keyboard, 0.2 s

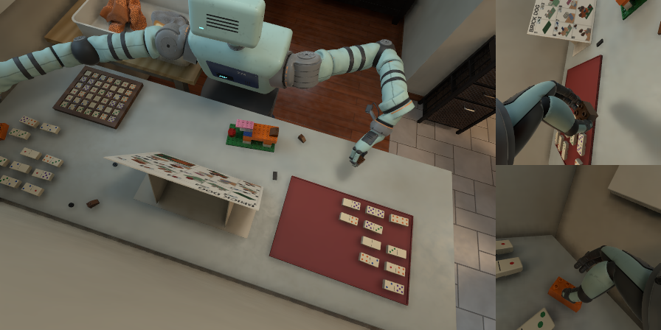R -877 803 465, -6 92 -39, -98 -12 -12, 43, tips 13 12 104, 18 67 105, 3 68 105. L 424 735 342, 20 94 -27, 80 0 61, 26, tips 12 -19 104, 17 -58 105, 3 -58 105. Base. Camera 1597, 6 92 39, 100 -6 0

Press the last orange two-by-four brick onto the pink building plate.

R> d1 f3 w1 x1 middle 0 -1 0 L> x15
